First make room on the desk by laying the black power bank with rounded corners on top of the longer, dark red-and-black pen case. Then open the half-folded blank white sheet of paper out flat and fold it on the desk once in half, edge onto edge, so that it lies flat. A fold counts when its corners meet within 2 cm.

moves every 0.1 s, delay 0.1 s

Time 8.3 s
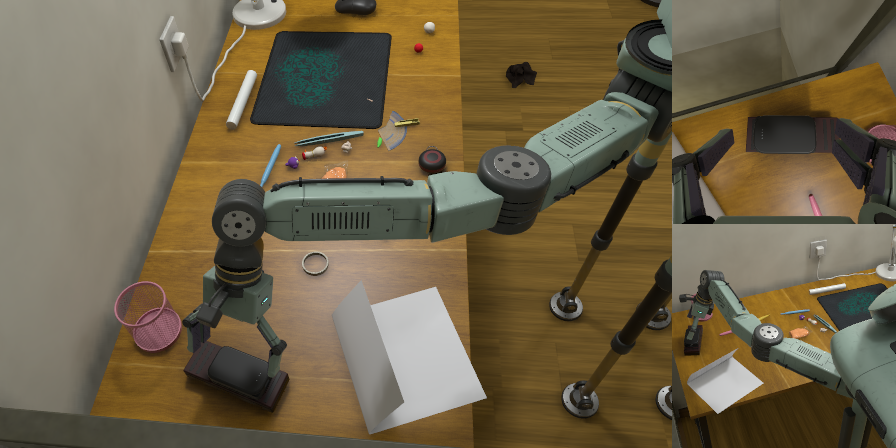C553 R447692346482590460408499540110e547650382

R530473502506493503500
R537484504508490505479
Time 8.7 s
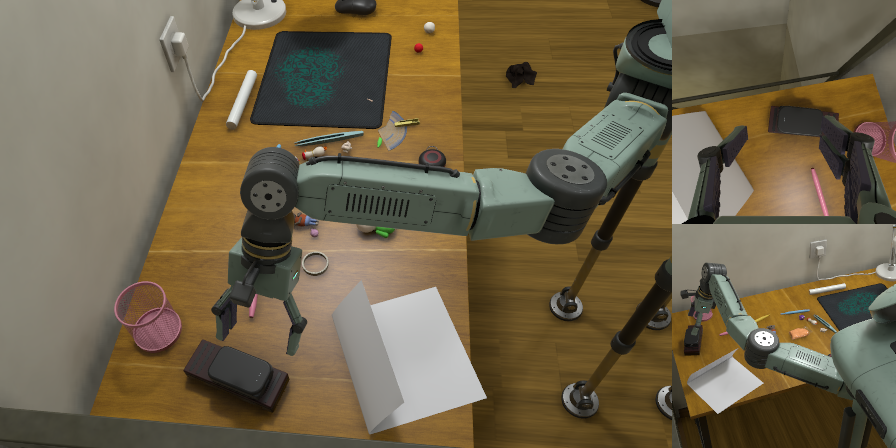C553 R461684348480592466405490528081e562644369

R544501504511488504500e543501471
R543501505511488504481e542504475
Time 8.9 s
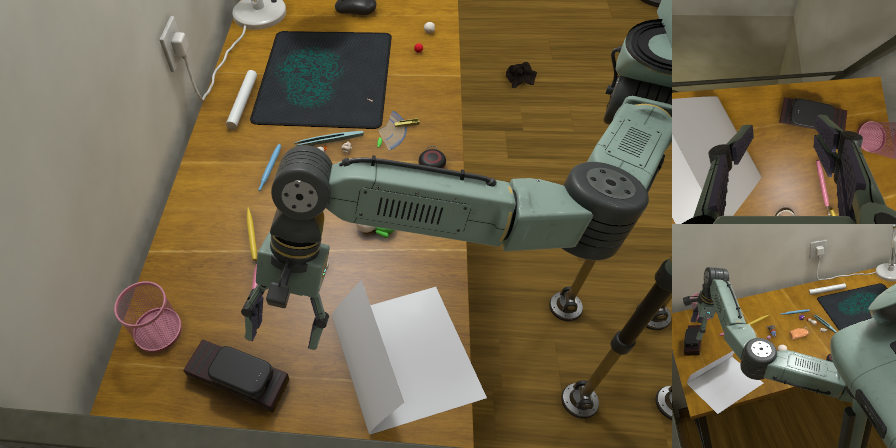C553 R468684349479593470403485521073e567644365

R543502505510488504500e541504478
R543502504510488503478e541505481
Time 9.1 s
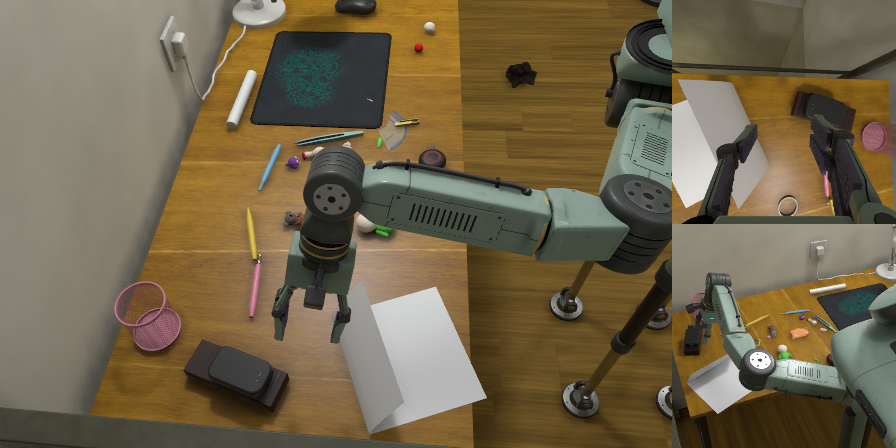C553 R479684350478594475403479510059e581645358

R544501504511487503500e541507483
R543502505511488503481e541510485
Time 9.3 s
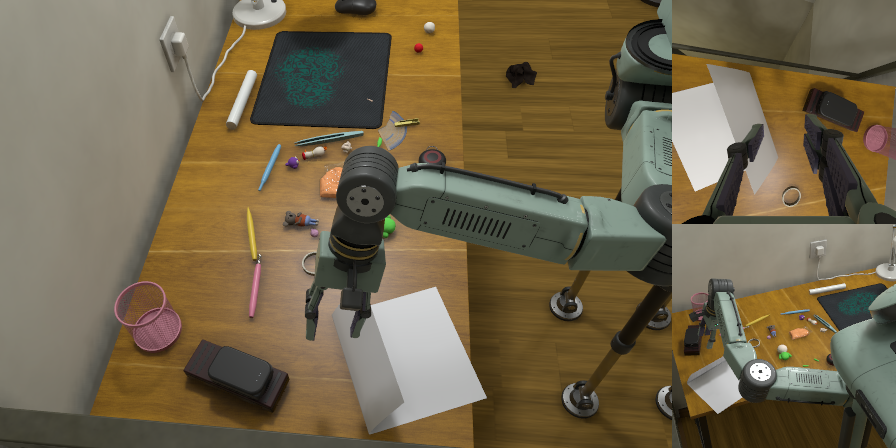C553 R488684351477595480403476499044e590646354

R543502505511488502500e541509488
R542504505511488502479e540511490
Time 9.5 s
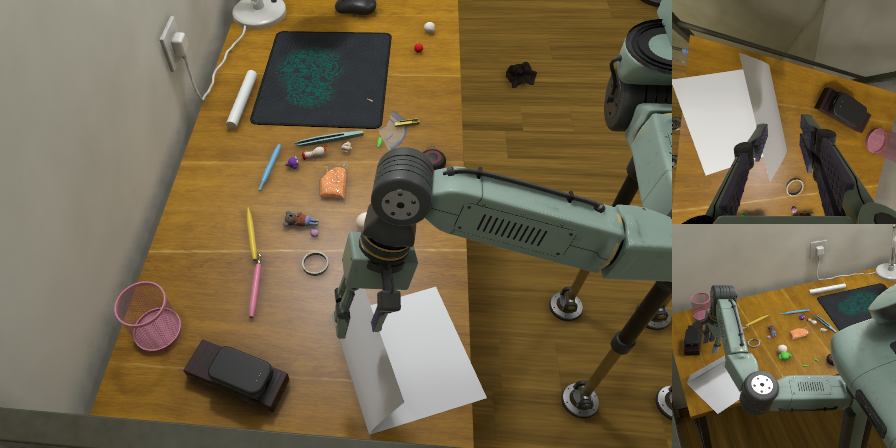C553 R497684353476596485404474489034e599648352

R537511504510489501500e536514492
R530517503508491501500e530516494
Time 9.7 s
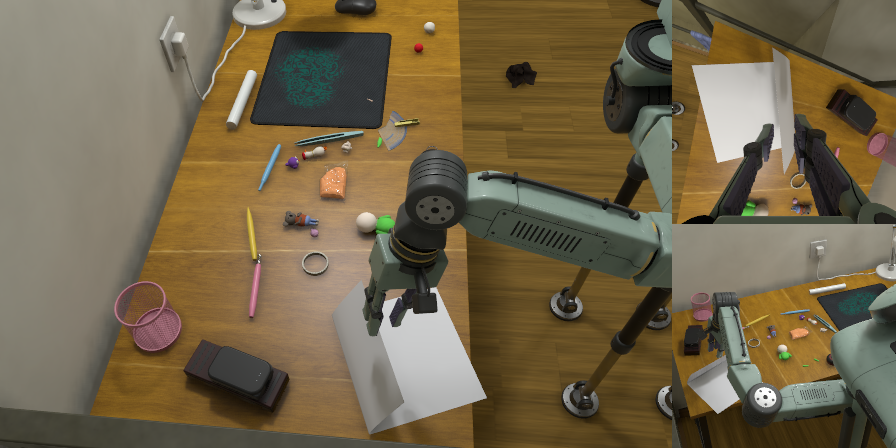C553 R504685353475596489405473481021e603650351

R517513502505495500500e518510497
R506505501
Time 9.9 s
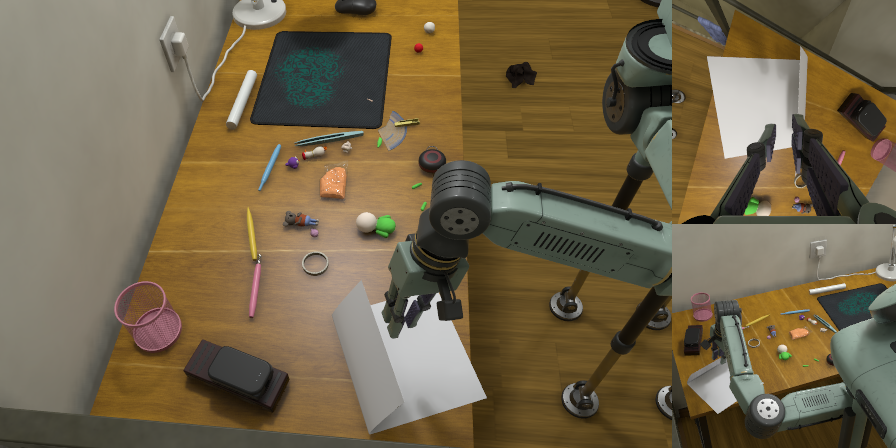C553 R510689354475596492407473474020e612654349

hold
hold
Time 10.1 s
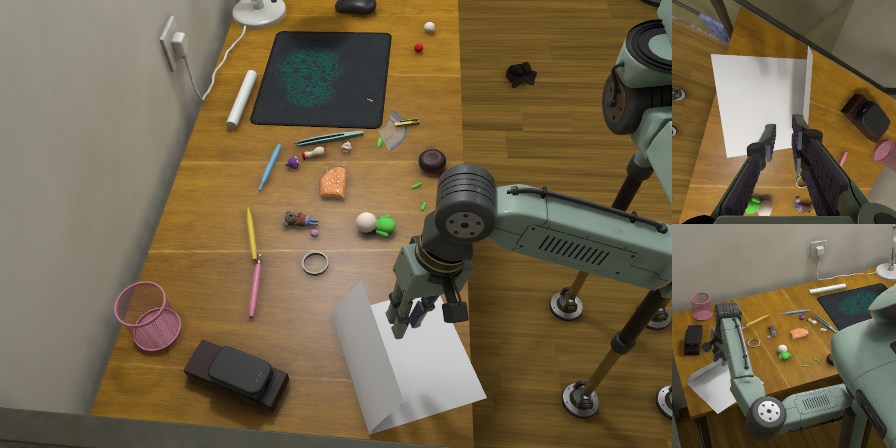C553 R510689354475597493407474474020e612654349

hold
R494519499
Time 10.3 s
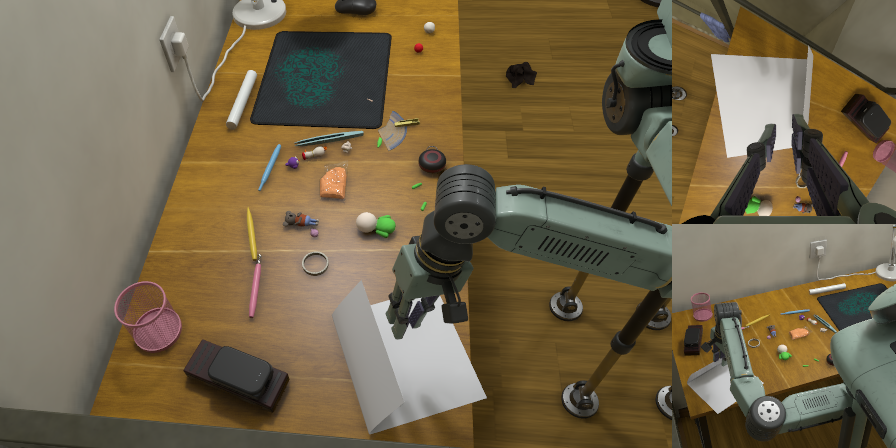C553 R510689354475597493407474474020e612654349

R487539497
R483548496e489522499
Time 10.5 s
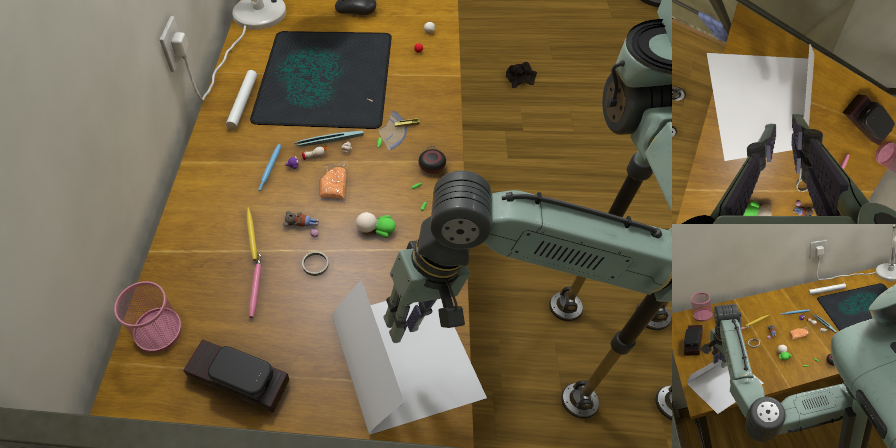C553 R507697353475597493407474474020e610658349

R483544496
R483535496
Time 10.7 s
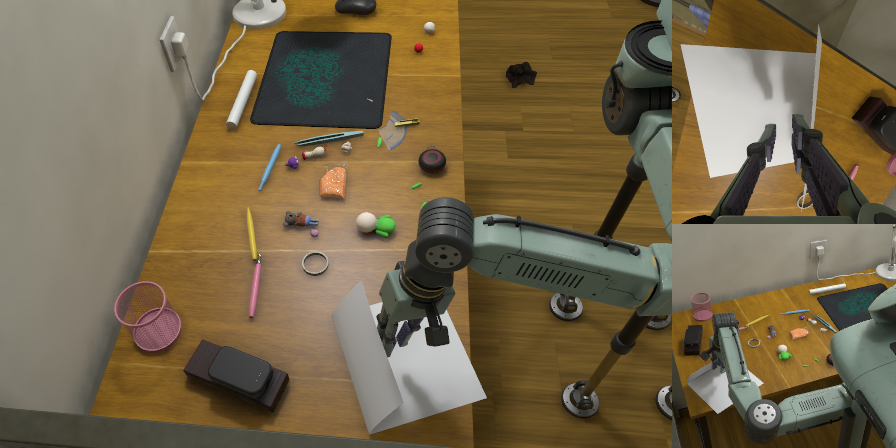C553 R503706353476597493407475474020e607662349

R483527495
R489520496
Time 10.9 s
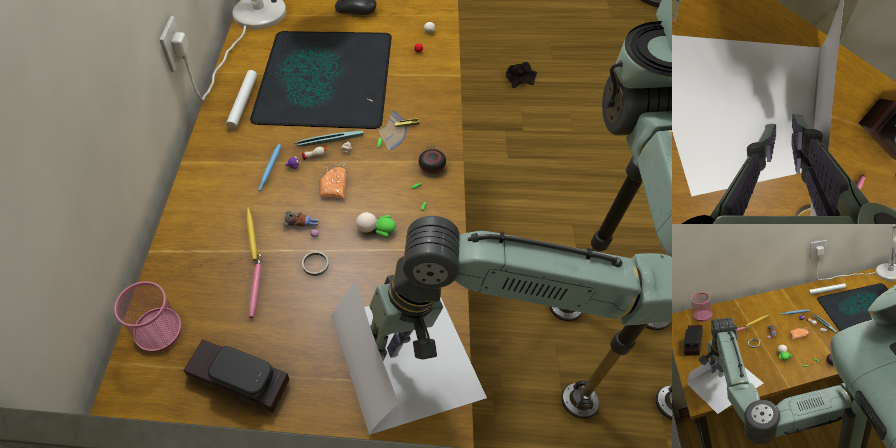C553 R501711352476597493407475474020e606664349

R498513499500498501500
R508506497500487501500e507499498
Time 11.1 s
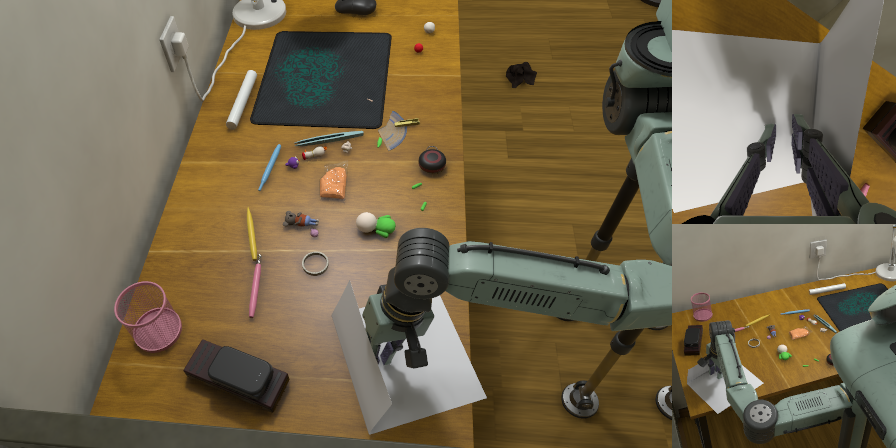C553 R499715351475597493407474473020e604667349

R515503495500475500500
R516502493500469500500
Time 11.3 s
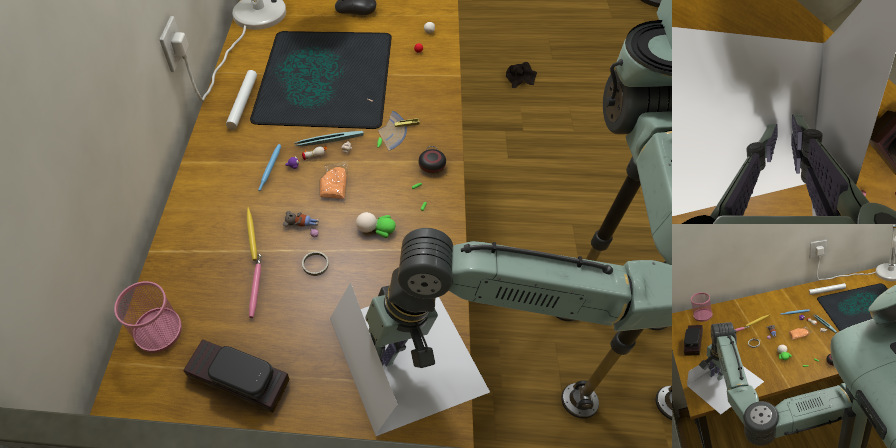C553 R502716350477597489413474458019e606666349

R515502494500468500500
R512501495500469500500e501495500
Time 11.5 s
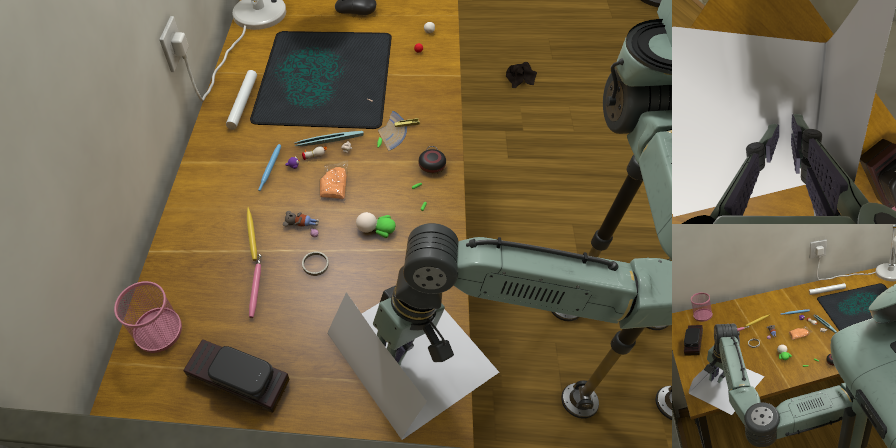C553 R505716349479596484425474439019e607666349

R510501496500468499500e495492501
R507501497500468499500
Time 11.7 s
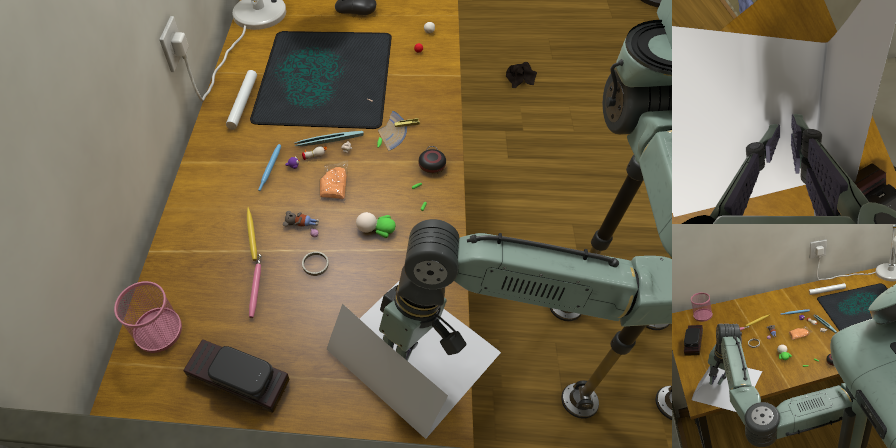C553 R507716348482596481436474427018e607665349

R505501498500468500500
R504501499500469500500
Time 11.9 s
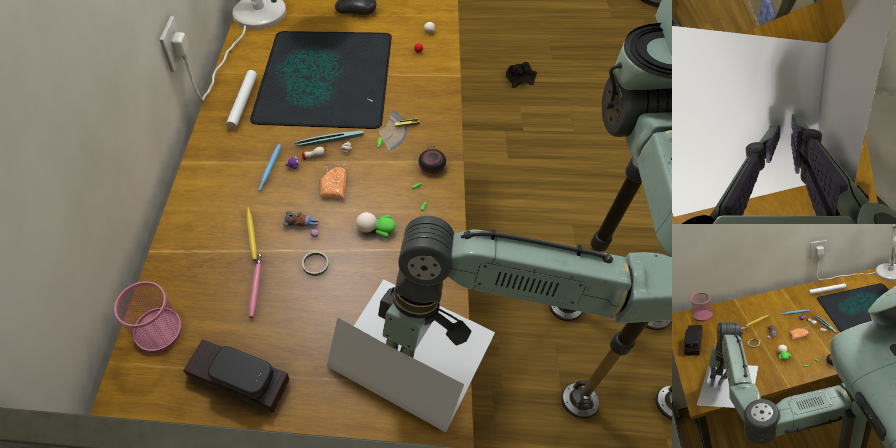C553 R508716348488597477455474414018e605664349

R504501499500469499500
R503501499500469499500e485497502
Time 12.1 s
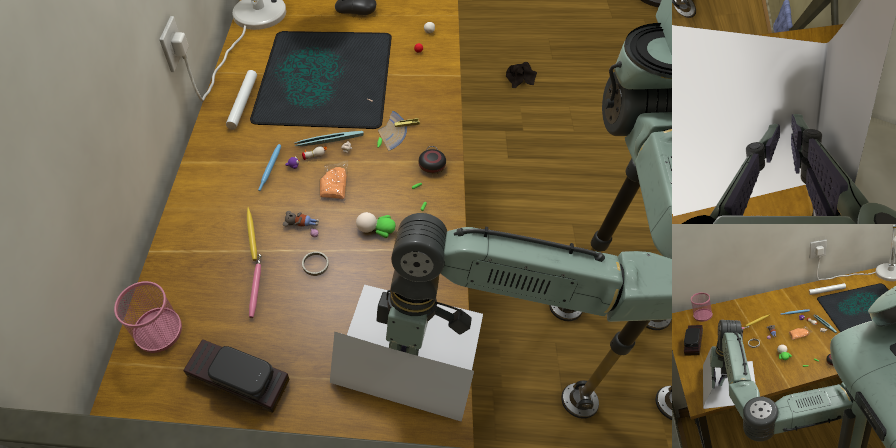C553 R509716348495597475481474405019e601664349

R503501500500468500500
R503501500500469500500
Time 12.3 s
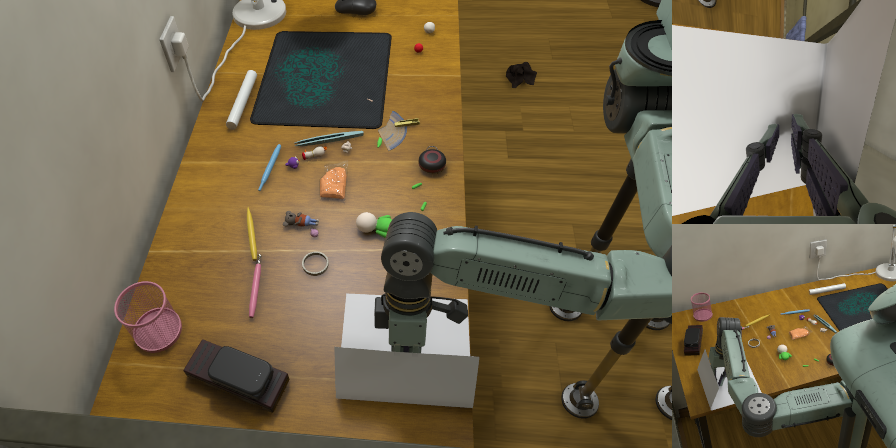C553 R509716347500597474503474403019e598663350

R503502501500469500500e486491504
R502501501500469500500e487484504
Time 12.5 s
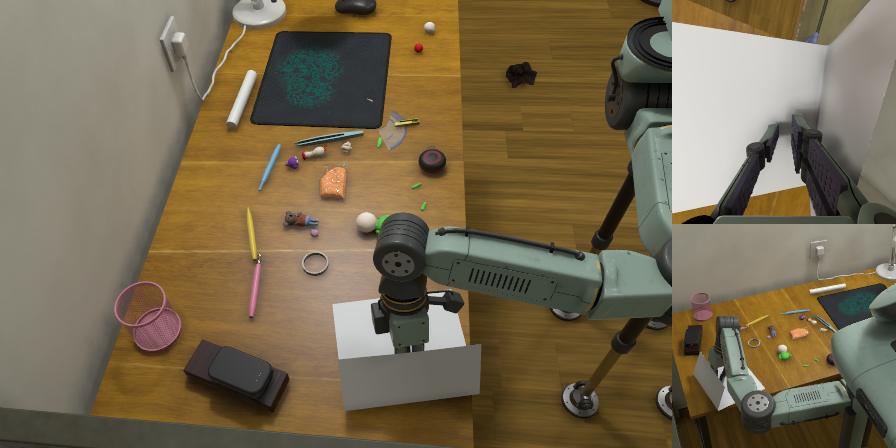C553 R510716348506597475525474407018e596662350

R503501501500468500500e488486504
R503501501500469500500e490483504
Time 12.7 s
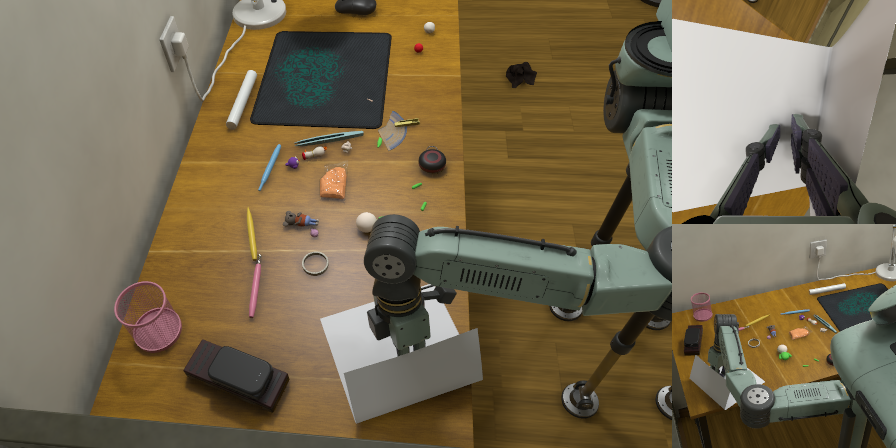C553 R510716348510597476541474412019e594660351

R503501502500469499500
R503500502500469499500e491486505
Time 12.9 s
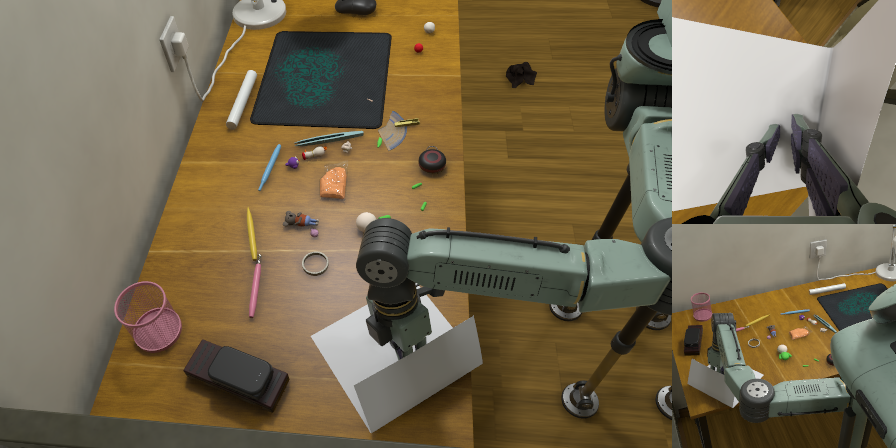C553 R511716348516597479560474424019e592657352

R503500502500469500503e494486504
R505499501500469500500e496490503
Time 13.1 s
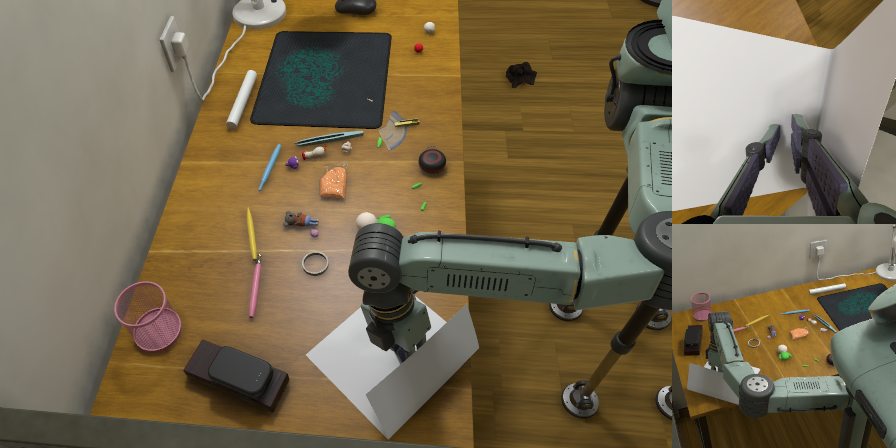C553 R512716349521596483575474439019e590655353

R505499501501469500511e498498501
R505500502500469500500e500501500
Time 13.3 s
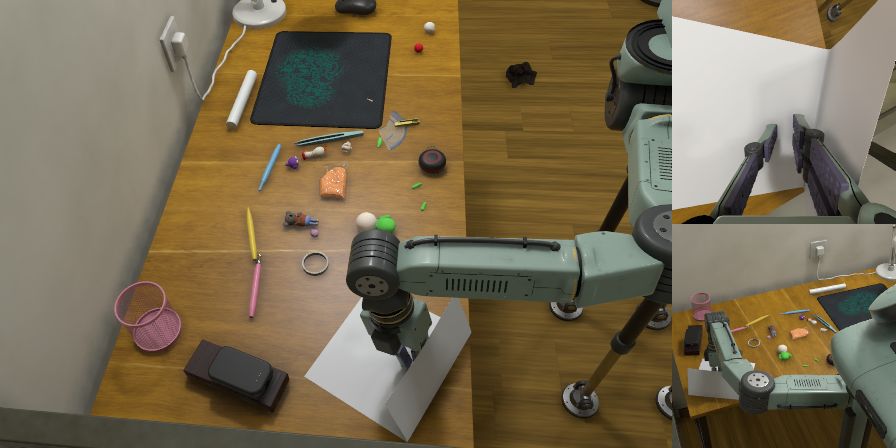C553 R513715349524596489587474459023e589652353

R505500503500471500514
R504500503500482500500
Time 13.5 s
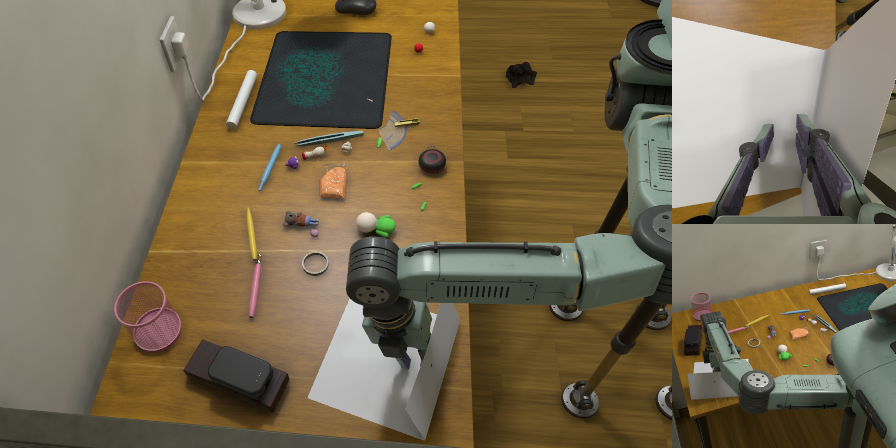C553 R514715349525597494594474479032e589652353

R502501501
R500501500500499500500
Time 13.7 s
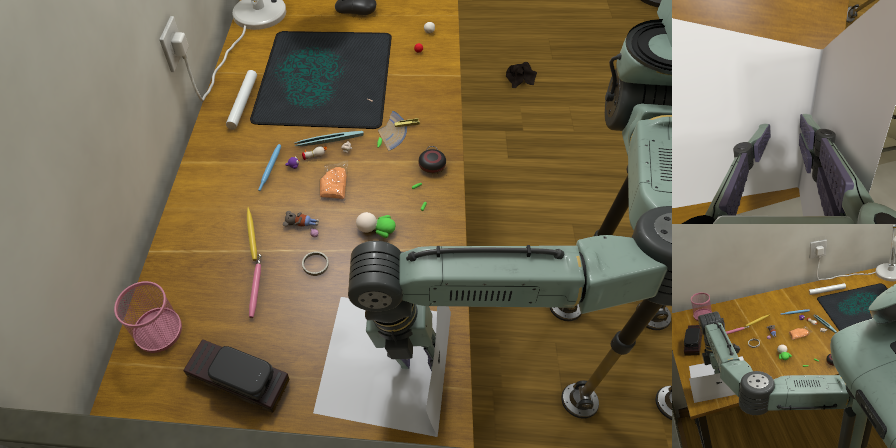C553 R515715350526597497596474489039e589653353

hold
hold
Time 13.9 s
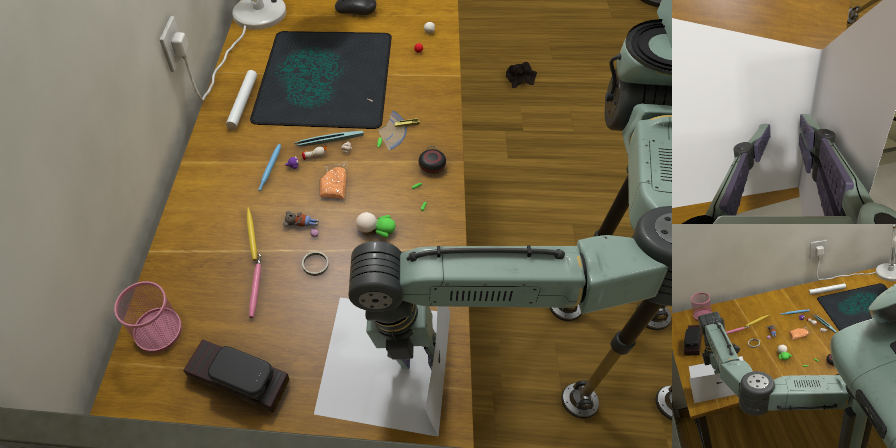C553 R515715350526597497596474490039e589653353

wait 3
R488501491
R476501481500501500505
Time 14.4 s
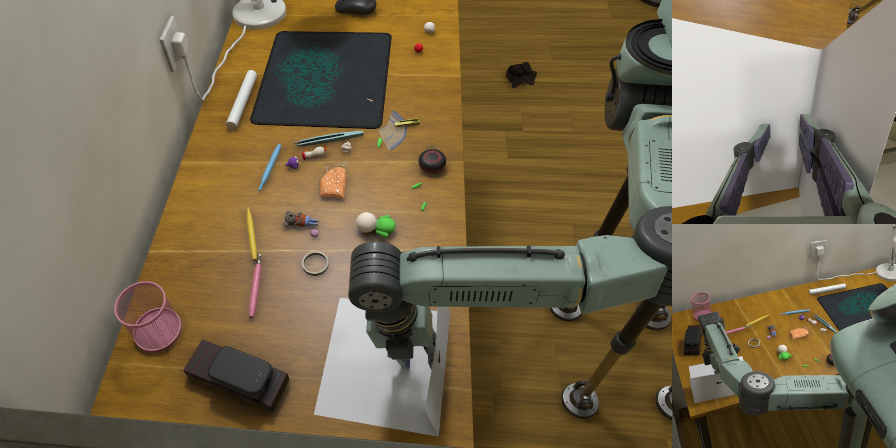C553 R515715350526597497596474490039e589653353

R473500479
R479500482500501500511
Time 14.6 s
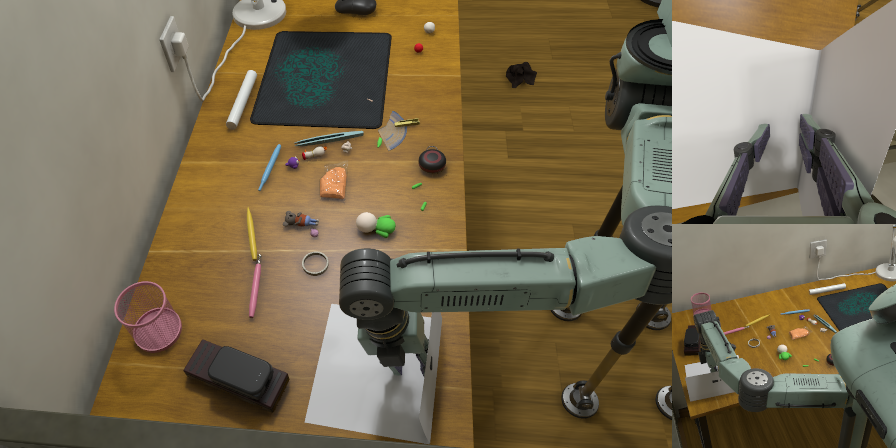C553 R510715346526597497596474490041e584654355

R491500489
R501501495499500500516
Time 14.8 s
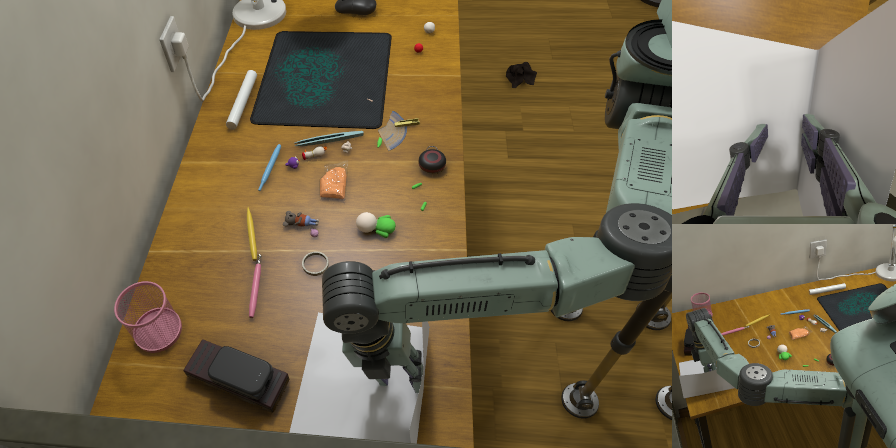C553 R505715341526596498596474490051e578655357

R507501498
R508502498500501500520
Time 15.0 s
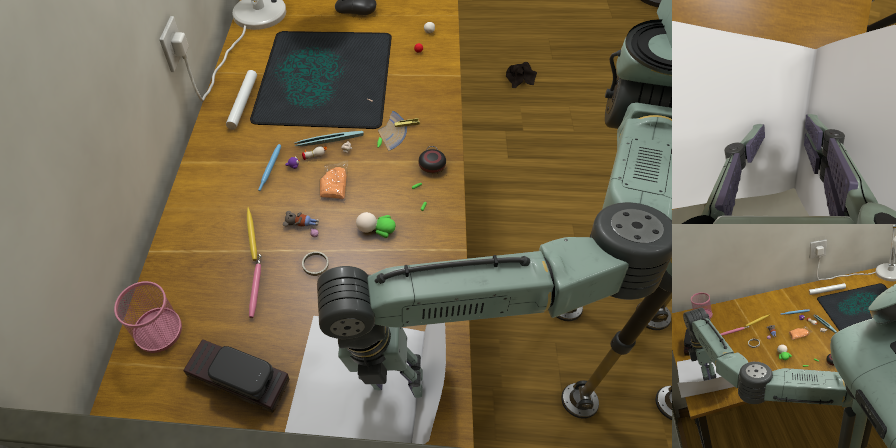C553 R506715341526597497596474490059e579655356

R508502499500501500500
R508502499500500501517e511497496
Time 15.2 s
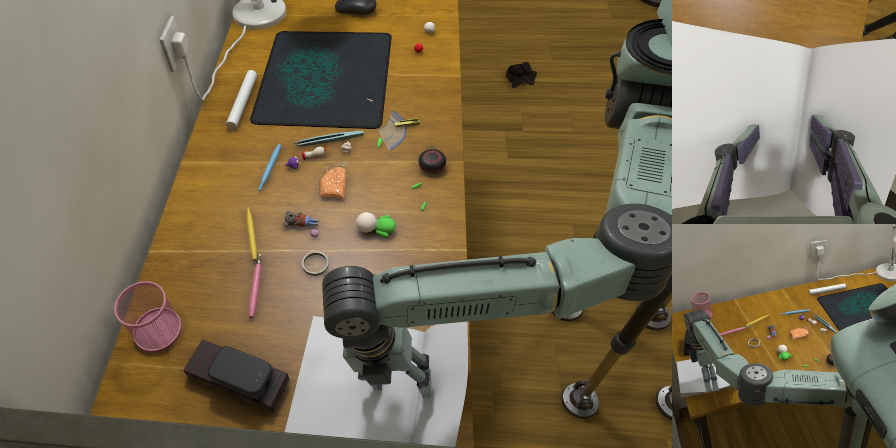C553 R507715341526597497596474489075e581655356

R509505499500500505500
R510508498501500509519
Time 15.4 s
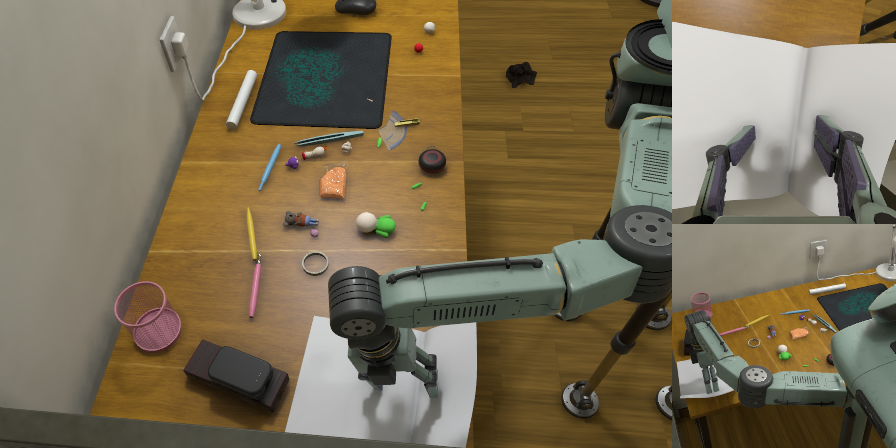C553 R509715340524597497596476490083e585654354

R509512498502500514500
R508513499503500516513
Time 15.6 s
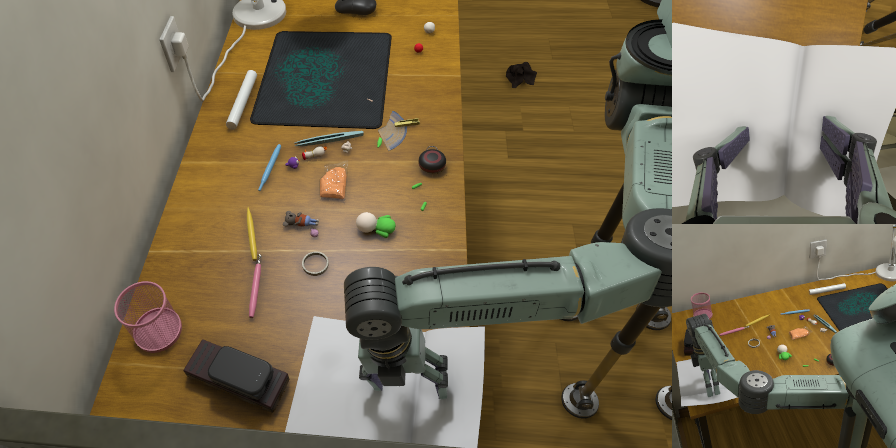C553 R511717340517599498598483489099e593656352

R506513500502500513500
R503511500501501507514
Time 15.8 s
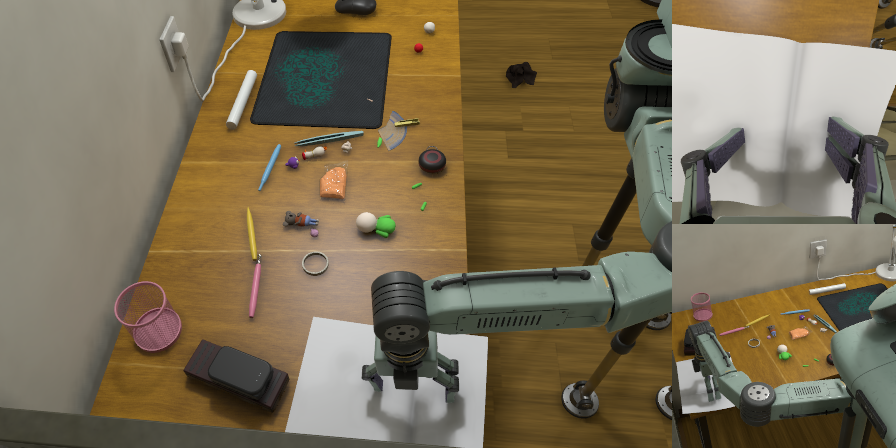C553 R512719340507600499599493490105e598658350

R501508501
R501506500501500501500
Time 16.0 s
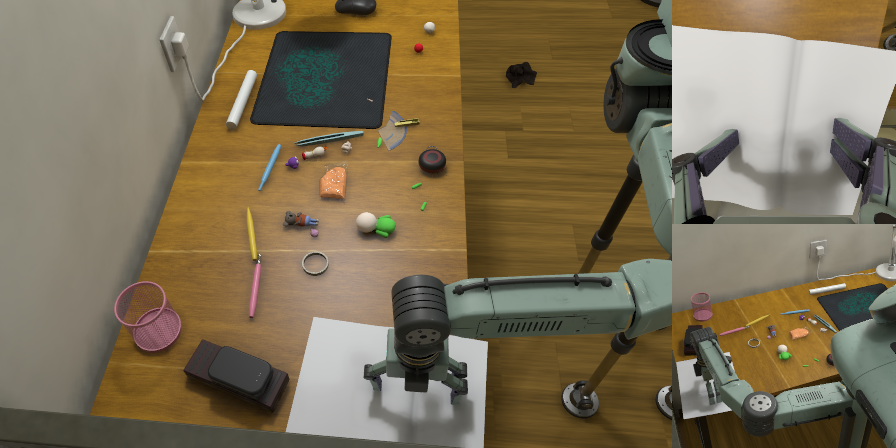C553 R513720340501600500599499489115e602660349

hold
hold
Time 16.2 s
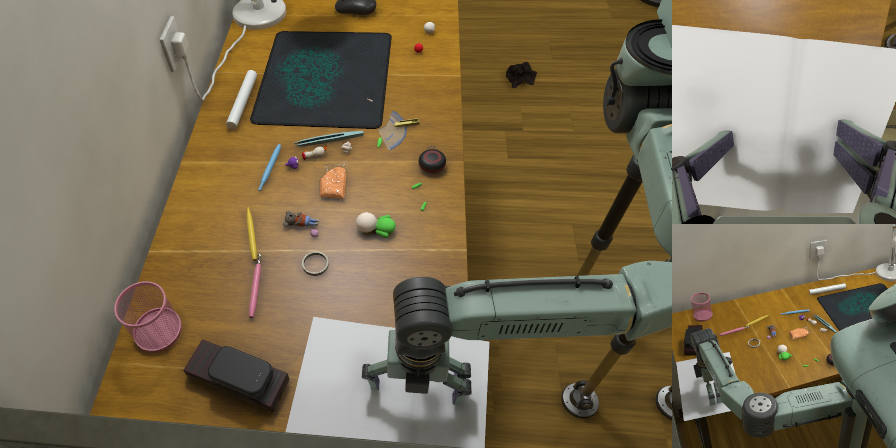C553 R513721340500600500599500489119e603661349

hold
hold
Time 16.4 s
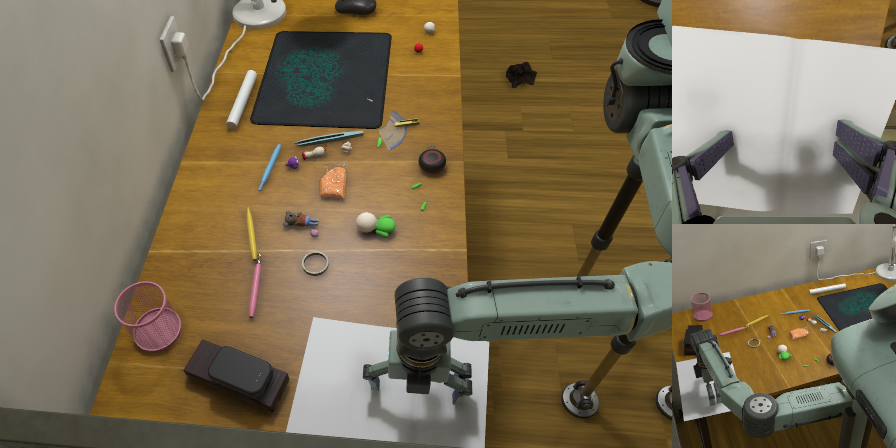C553 R513721340500600500599500489120e603661349

R503477499e504484501
R506453499500500501490e508472502
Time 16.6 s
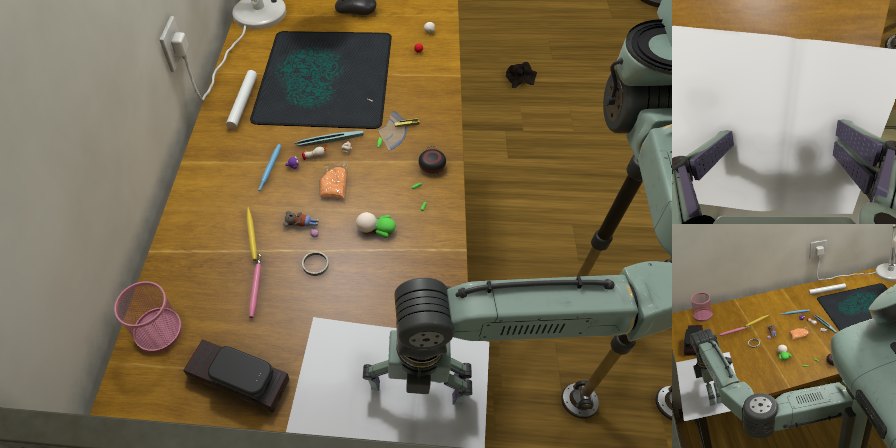C553 R513721340500600500599500489119e603661349

R507448499500500504500
R507463499501500508480
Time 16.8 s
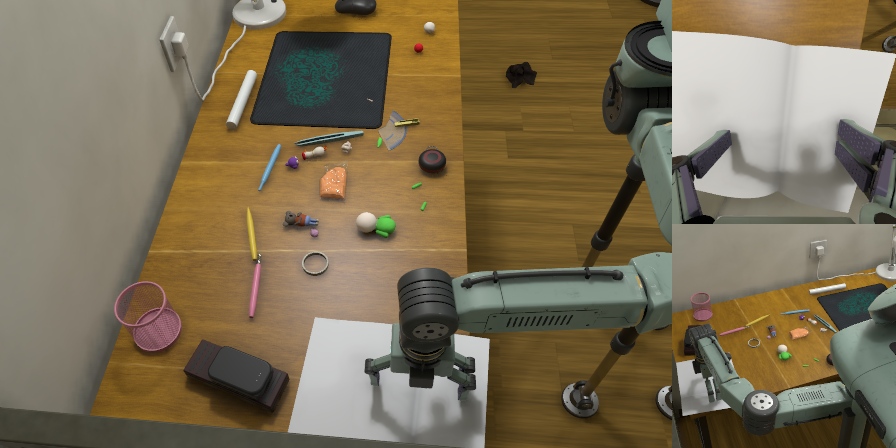C553 R514712340499600500599501489119e604655350

R508472499502500510500
R510475499502500512481
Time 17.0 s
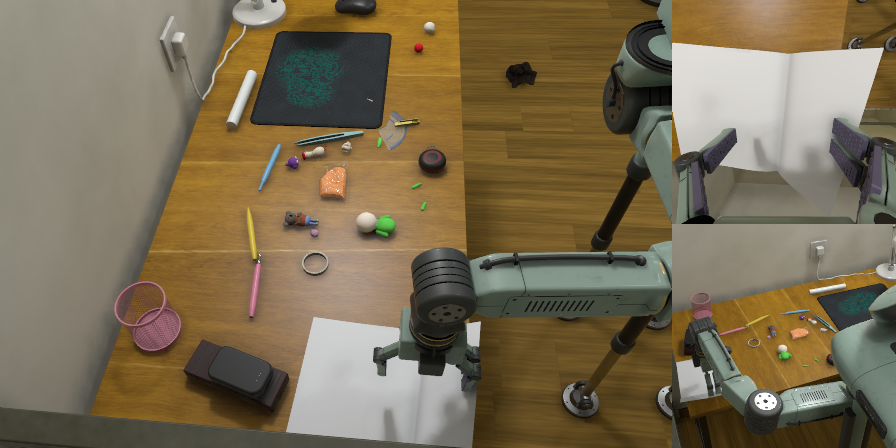C553 R516702340492600501599508489102e612652350

R513480499502500512500
R517485497502500512480
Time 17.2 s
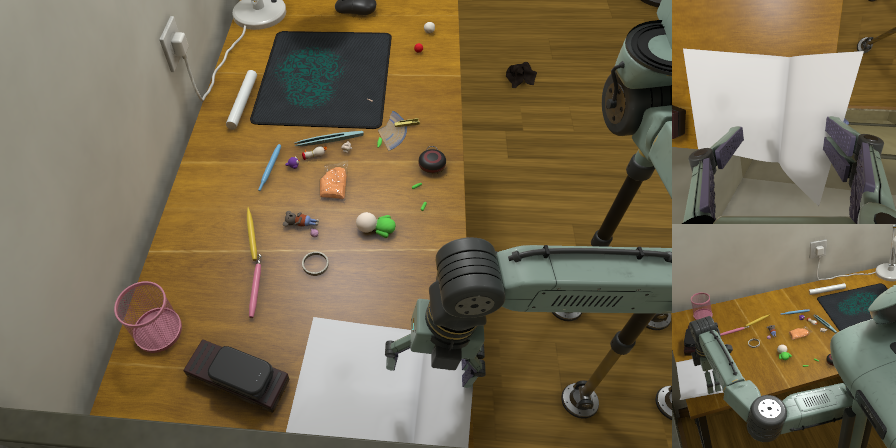C553 R518697340483599502598517489092e619653349

R521490497502500512500e542509502
R523496497502501512483
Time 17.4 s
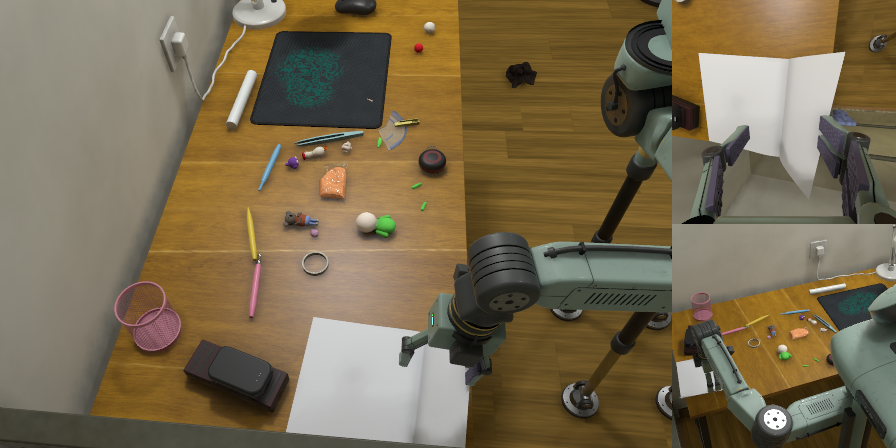C553 R522694339475597503596526490076e627655350

R523500497502501512500
R522503497502500511500
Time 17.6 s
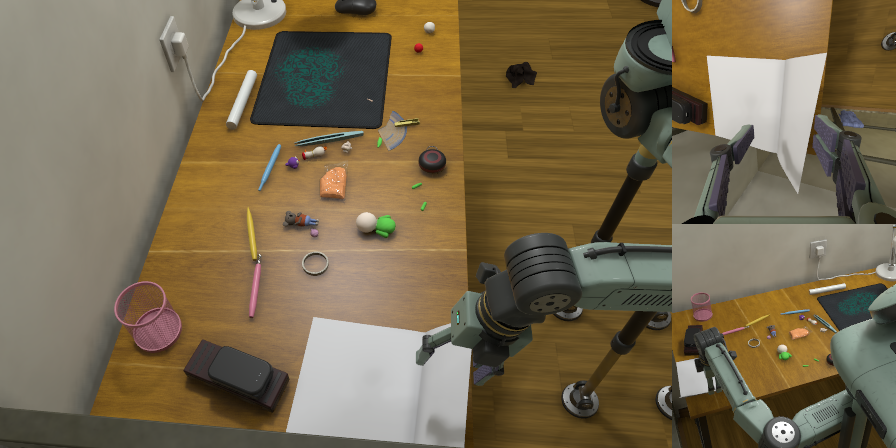C553 R526693339468595503594532489072e632657351

R514502498501500507500e520528503
Re497533499
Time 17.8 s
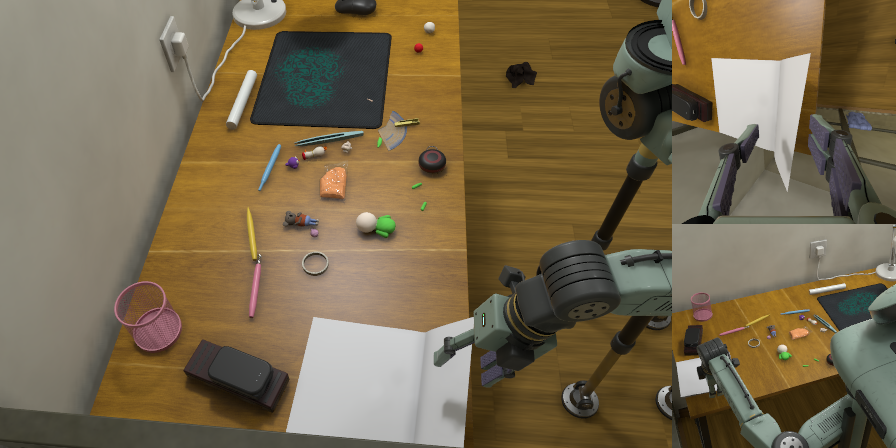C553 R532694338459591504590541490063e642665353

Re488534498
Re486533499
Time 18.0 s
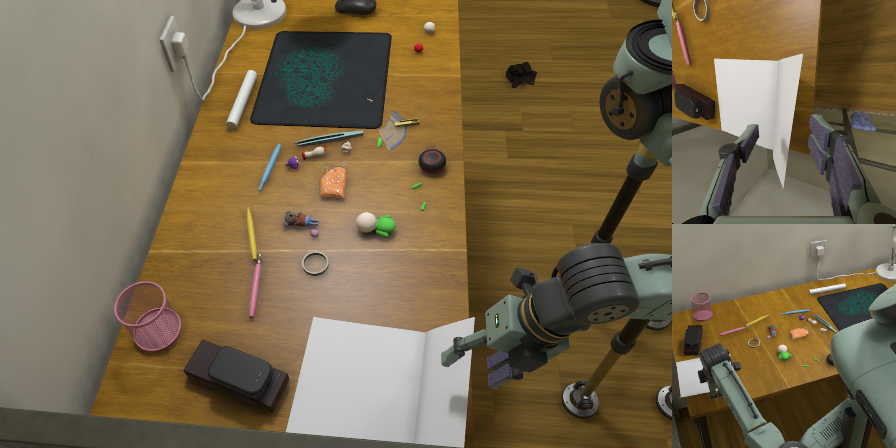C553 R532694338458591504590542490063e641669352

Re484531500
R500502500e482533501
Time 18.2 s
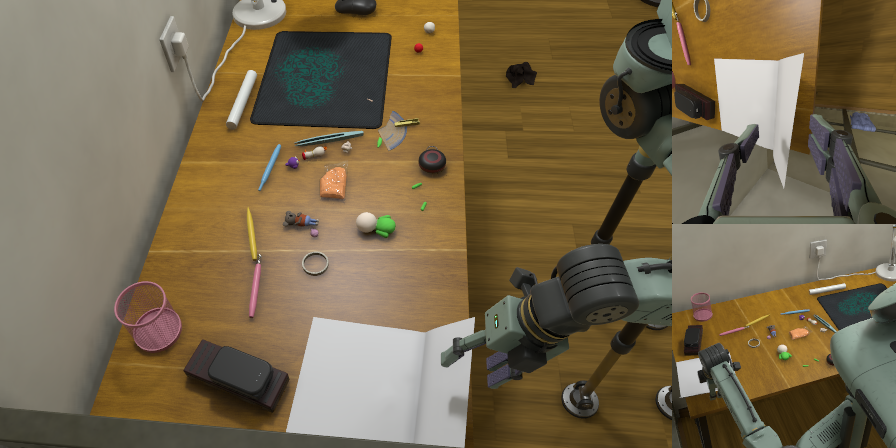C553 R532693338458591505590542490063e638676352

R505501499500500502488e492531504
R515502498501500507500e515525509
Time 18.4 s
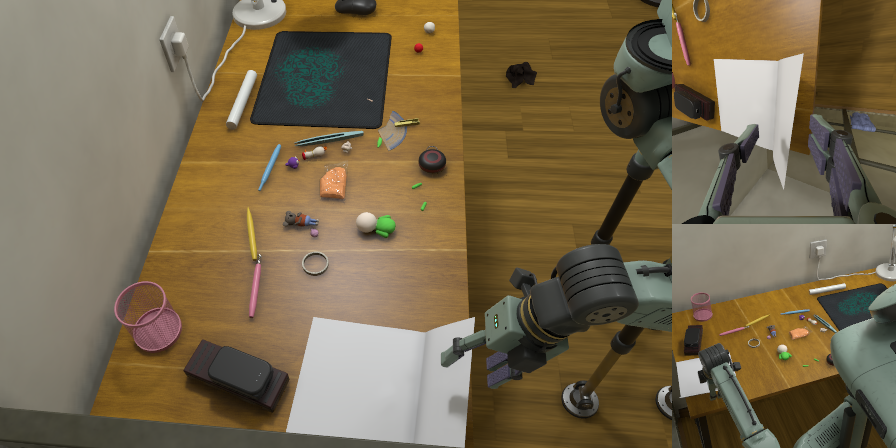C553 R532694338458591505590542490063e634683352

R517502498501499508500e520524511
R509501499e503524508
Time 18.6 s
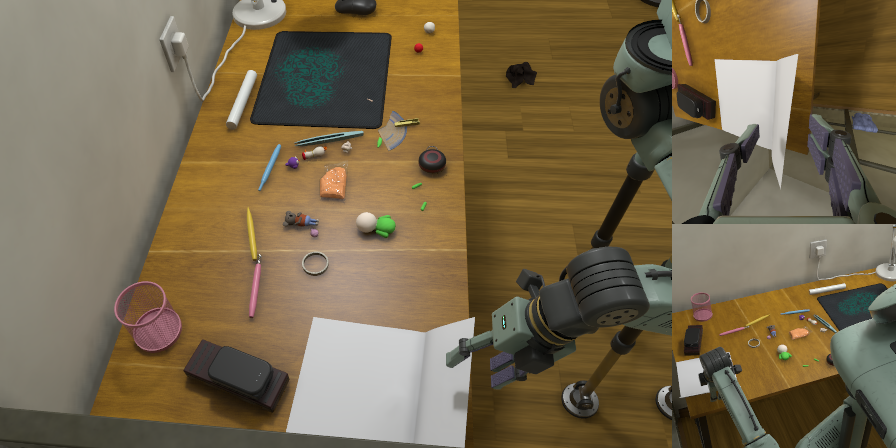C553 R535694338454589505588546490059e637688354

R501501500500500501500e485523504
Re479522503
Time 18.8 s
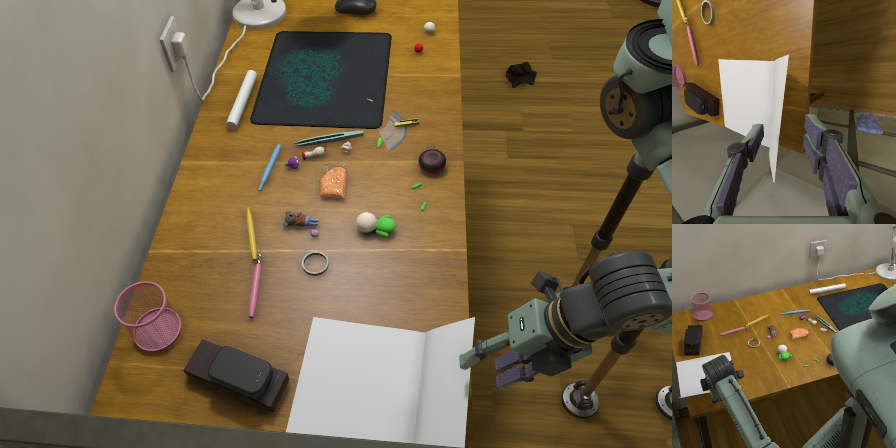C553 R537694337450587505586550491051e636696356

R501500500500500500489e480523505
R508501499501500504500e498520508
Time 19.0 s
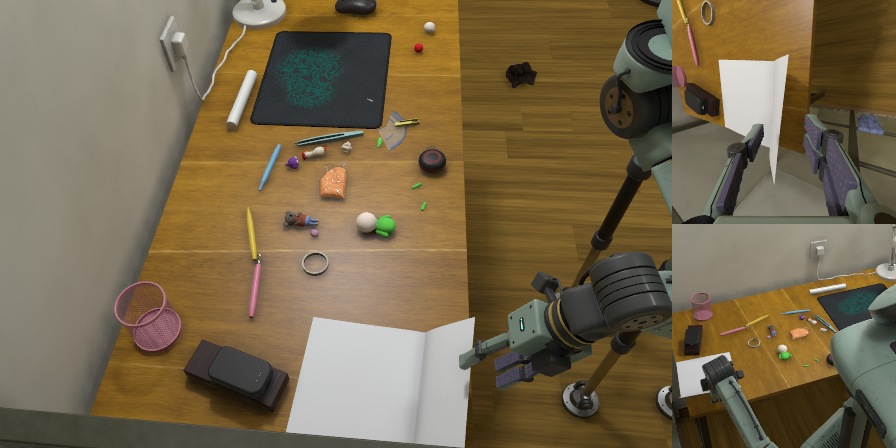C553 R537694337450587505586550491051e632701357

R516503498501500508500e521516512
R516502498501500507500e524510510
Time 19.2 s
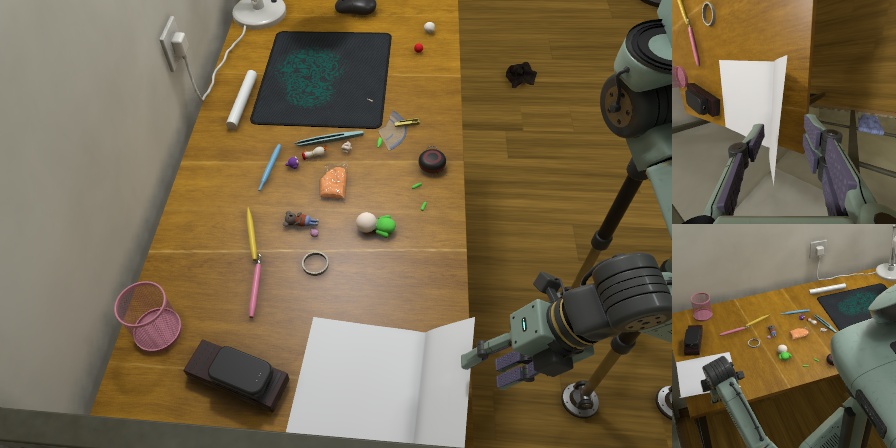C553 R539695337447584506584553491043e636705359

hold
hold
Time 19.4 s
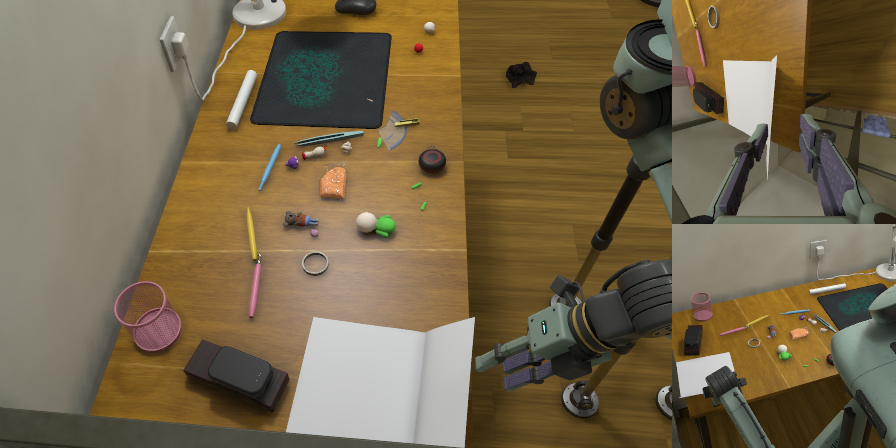C553 R542695337443582506582557491040e638705360

R499500500500500500500
hold
